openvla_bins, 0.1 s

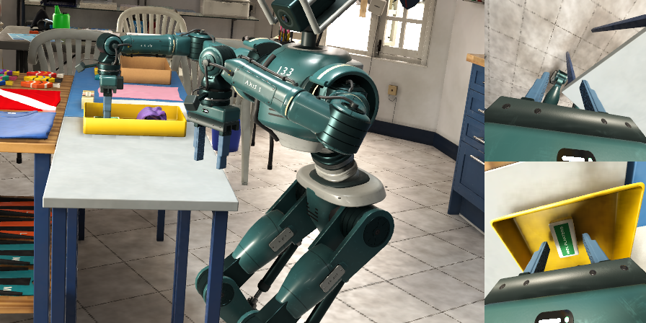R -409 -146 2253, -9 96 28, -20 -29 94, 64. L -68 -6 1584, -9 96 28, -71 -26 66, 60. Base. Camera 559, 8 -96 -28

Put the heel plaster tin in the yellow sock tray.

134 113 124 128 128 128 197 128 128 128 128 128 128 139 128 128 128
